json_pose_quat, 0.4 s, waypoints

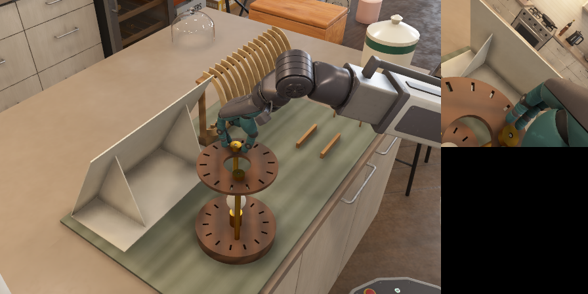R 626 209 1172, 0 0 -100, 98 -20 0, 31, tips 15 25 122, 24 71 123, 6 71 123, -9 31 78, -18 32 71. Base. Camera 390 914 1776, 28 -72 -64, -94 -35 -1
{"arm": {"position": [0.626, 0.209, 1.172], "rotation": [0.002, 0.774, 0.633, -0.001], "gripper": 0.031, "thumb": [0.015, 0.025, 0.122], "index": [0.024, 0.071, 0.123], "middle": [0.006, 0.071, 0.123], "ring": [-0.009, 0.031, 0.078], "little": [-0.018, 0.032, 0.071]}, "base": [0.000, 0.000, 0.000]}

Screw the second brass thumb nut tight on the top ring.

{"arm": {"gripper": 0.018, "thumb": [0.015, 0.032, 0.121], "index": [0.024, 0.064, 0.123], "middle": [0.006, 0.065, 0.123], "ring": [-0.009, 0.031, 0.077], "little": [-0.018, 0.032, 0.070]}}
